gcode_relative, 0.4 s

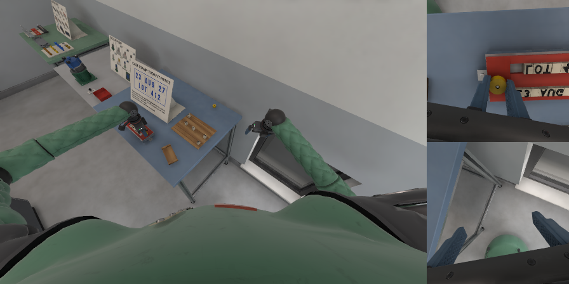R 584 -309 107, 28 8 -96, -18 -98 -13, 110. L 700 378 49, 0 0 -100, 88 47 0, 25. Base. Camera 129 -5 798, 52 -5 -85, -10 -99 0

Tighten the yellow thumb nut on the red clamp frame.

T2 G91 G1 X0.4 Y-0.2 Z-0.5 A0.4 B0.0 C-48.4 S16.2
